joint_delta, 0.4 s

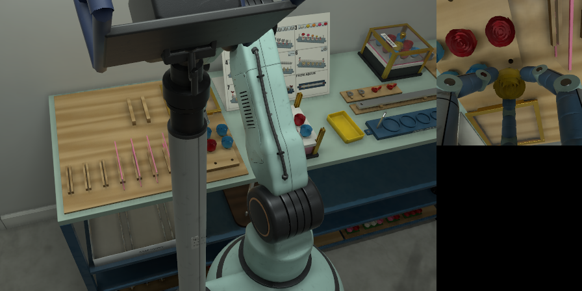R joints -6 30 107 -1 35 -38, 462 50 94, 0 1 -100, 72 69 0, 30, tips 0 -23 146, 21 11 146, -20 11 146. Torso joints 272. Base. Camera -389 317 1030, 60 -26 -75, -32 -94 7

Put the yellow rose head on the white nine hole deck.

R544417509510574448485t500506498i492496497m508496496 B500500500
